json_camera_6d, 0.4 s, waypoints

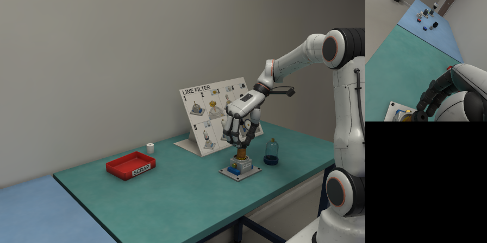R 222 76 1271, -4 95 32, -91 10 -40, 23, tips 21 43 176, 34 87 178, 9 89 178, -14 61 79, -31 59 72. Base. Camera 614, 0 -94 -33
{"arm": {"position": [0.222, 0.076, 1.271], "rotation": [0.415, 0.304, -0.858, -0.909, 0.101, -0.404], "gripper": 0.023, "thumb": [0.021, 0.043, 0.176], "index": [0.034, 0.087, 0.178], "middle": [0.009, 0.089, 0.178], "ring": [-0.014, 0.061, 0.079], "little": [-0.031, 0.059, 0.072]}, "base": [0.000, 0.000, 0.000]}

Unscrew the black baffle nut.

{"arm": {"position": [0.222, 0.075, 1.270], "rotation": [-0.254, 0.323, -0.912, -0.966, -0.127, 0.224], "gripper": 0.039, "thumb": [0.021, 0.036, 0.176], "index": [0.034, 0.096, 0.178], "middle": [0.009, 0.096, 0.178], "ring": [-0.014, 0.057, 0.089], "little": [-0.030, 0.056, 0.079]}, "base": [0.000, 0.000, 0.000]}
